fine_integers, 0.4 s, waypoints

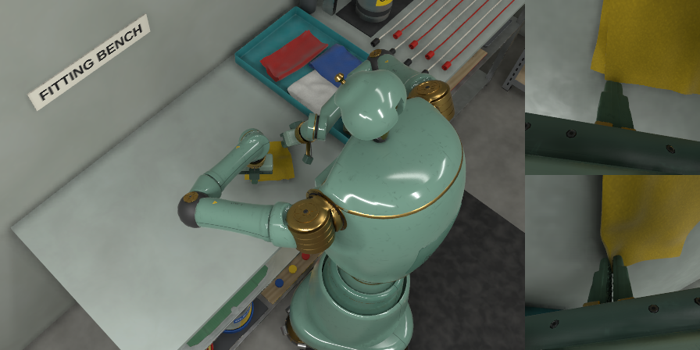R 463 -81 787, 49 7 -87, 34 91 26, 4. L 442 92 787, 0 0 -100, -72 -70 0, 0. Base. Camera -161 704 2330, 34 -36 -87, -72 -69 1
46305,-8075,78687,5457,25865,2394,422,44227,9202,78663,-28932,12220,80,0,0,0,0

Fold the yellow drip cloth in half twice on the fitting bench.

46318,-8076,78696,5447,25861,2392,654,44207,9182,77418,-28875,12178,37,20,-2,15,1
